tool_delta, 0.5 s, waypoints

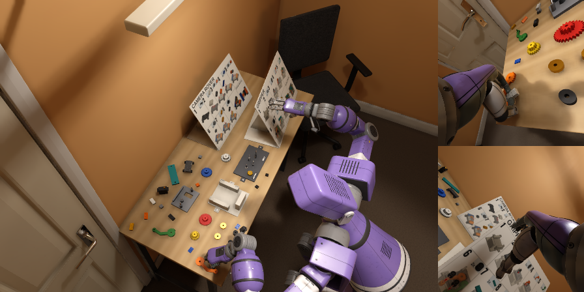R 267 1256 1087, -37 77 52, -86 -49 11, 96, tips 15 -12 123, 21 106 124, 4 106 125, -13 107 122. L -35 1475 452, -1 99 -16, 100 1 -4, 4, tips 18 -33 106, 18 -60 108, 6 -45 63, -10 -43 56. Base. Camera 1495, -1 82 58, 100 2 0

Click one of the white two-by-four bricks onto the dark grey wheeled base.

R500500500t500500500i500500500m500500500r500500500 L532476449530513526496t499497498i501506497m500500500r500500499 B500500500
